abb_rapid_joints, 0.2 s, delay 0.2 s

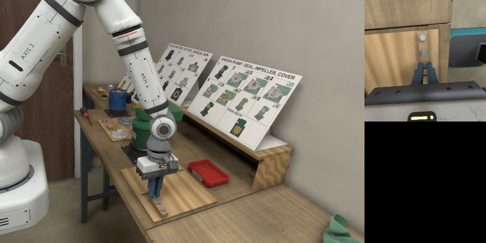R joints 22 28 126 0 26 -114, 444 -157 819, -1 0 -100, -100 -4 1, 9. Torso joints 455. Camera 137 -709 1292, 52 78 -35, 85 -51 14
MoveAbsJ [22.1,28.3,126.1,-0.1,26.1,-114.1], vmax, fine, tool0;
g_MoveTo 8.9;
Set_torso [455.0];

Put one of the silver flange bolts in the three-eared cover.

MoveAbsJ [19.0,19.8,125.6,-0.2,35.0,-117.4], vmax, fine, tool0;
g_MoveTo 0.0;
